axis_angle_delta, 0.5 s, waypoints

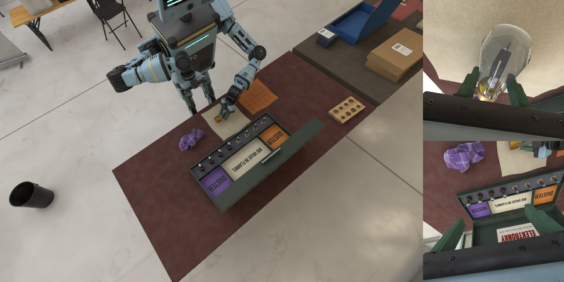R 431 -218 1204, 34 0 -94, 0 100 0, 110. L 402 -45 826, 0 -50 -87, 100 0 0, 49. Base. Camera 1061 -513 2036, -41 21 -89, 60 80 -9

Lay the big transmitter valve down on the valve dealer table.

right position: 0.0 0.0 0.0; rotation: -0.24 0.73 -0.64 0.6
left position: 0.0 0.0 -0.2; rotation: 0.41 -0.90 -0.15 0.2; gripper: 6.3
base: 0.0 0.0 0.0
